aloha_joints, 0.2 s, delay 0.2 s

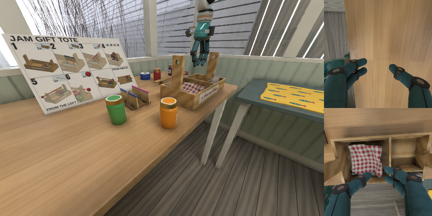R joints 70 91 -65 75 -80 88 -89, 437 -564 162, 0 -1 -100, 0 -100 1, 29, tips 0 -24 145, 12 22 147, -12 22 147. L joints 78 79 -67 111 -85 87 49, 421 297 141, 0 0 -100, 100 0 0, 49, tips 0 34 146, 12 -33 146, -12 -32 146. Torso joints 487. Base. Head -45 30. Camera 172 -63 229, 61 -61 -50, -71 -71 0
[1.368, 1.371, -1.164, 1.929, -1.477, 1.517, 0.862, 0.39, 0.000, 0.034, 0.146, 0.012, -0.033, 0.146, -0.012, -0.032, 0.146, 1.228, 1.597, -1.135, 1.309, -1.396, 1.532, -1.559, 0.23, 0.000, -0.024, 0.145, 0.012, 0.022, 0.147, -0.012, 0.022, 0.147, 0.487, 0.000, 0.000, 0.000, -0.784, 0.522]

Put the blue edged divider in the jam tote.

[1.368, 1.371, -1.164, 1.930, -1.477, 1.517, 0.863, 0.39, 0.000, 0.034, 0.146, 0.012, -0.032, 0.146, -0.012, -0.032, 0.146, 1.225, 1.603, -1.133, 1.339, -1.395, 1.527, -1.536, 0.23, 0.000, -0.023, 0.145, 0.012, 0.023, 0.147, -0.012, 0.022, 0.147, 0.487, 0.001, -0.006, 0.000, -0.784, 0.522]
